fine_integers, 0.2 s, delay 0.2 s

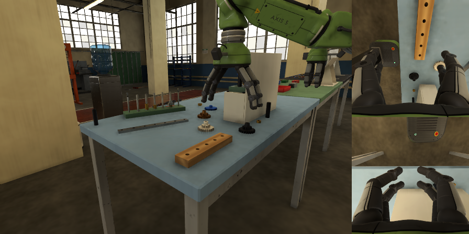R 306 -197 1012, 0 0 -100, -1 100 0, 30, tips 18 -23 147, 18 23 147, -18 23 147, -18 -22 146. L 405 365 1014, 0 1 -100, 100 1 0, 126, tips 18 74 147, 18 -74 147, -18 -74 147, -18 74 147. Base. Camera 143 849 1118, 67 -69 -27, -72 -69 -3
30641,-19726,101205,-102,31372,75,3011,1837,-2343,14708,1842,2268,14697,-1842,2279,14661,-1842,-2250,14641,40489,36471,101370,-22113,-22248,-68,12610,1842,7401,14657,1842,-7406,14654,-1842,-7406,14654,-1842,7408,14653,0,0,0

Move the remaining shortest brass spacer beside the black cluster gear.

30600,-19472,101268,-101,31367,16,2994,1837,-2267,14703,1842,2238,14691,-1842,2246,14693,-1842,-2286,14720,40450,36730,101285,-22131,-22269,-36,12610,1842,7401,14657,1842,-7406,14654,-1842,-7406,14654,-1842,7409,14653,176,-1282,-1
